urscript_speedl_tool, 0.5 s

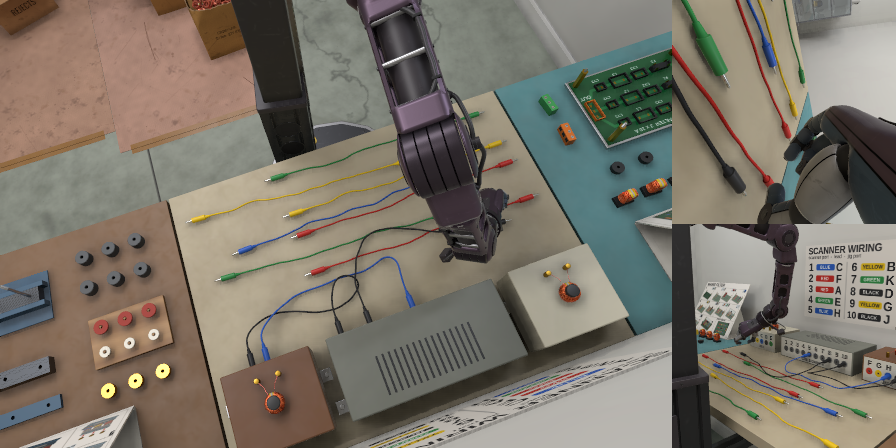R 285 910 363, 63 77 8, -13 0 99, 14, tips 14 21 91, 14 58 92, 5 37 62, -8 33 56, -18 33 50. Base. Camera 965, -5 93 36, 100 5 0

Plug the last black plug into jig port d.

speedl(in_tool([0.025, -0.001, 0.061, -0.09, -0.14, -0.10]), a=5)
rq_move(218)
set_thumb([0.000, 0.007, 0.001])
set_index([0.001, -0.008, -0.001])
set_middle([-0.002, 0.000, 0.000])
set_ring([0.000, 0.002, 0.000])
set_little([0.000, 0.000, 0.001])
set_base([0.000, 0.000, 0.000])
